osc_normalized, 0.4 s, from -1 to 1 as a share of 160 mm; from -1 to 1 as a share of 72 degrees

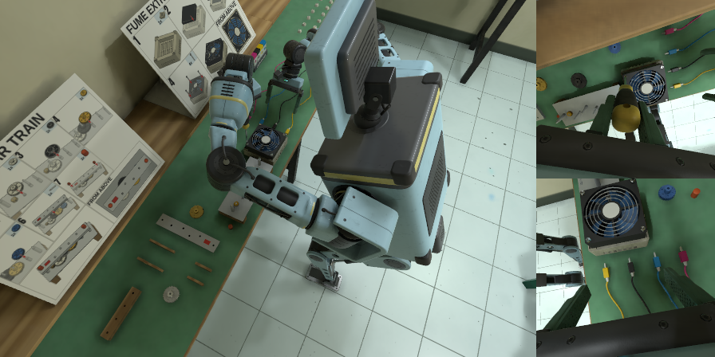R 451 -214 905, 0 50 -86, 100 1 1, 110. L 501 -12 1038, 0 0 -100, -51 -86 0, 32. Base. Camera 119 595 1892, 21 -43 -88, -90 -43 0

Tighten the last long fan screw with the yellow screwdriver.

[0.000, 0.000, 0.000, 0.000, 0.000, 0.000, -1.00, 0.000, -0.006, 0.033, 0.000, 0.000, 0.000, 1.00, 0.000, 0.000, 0.000]
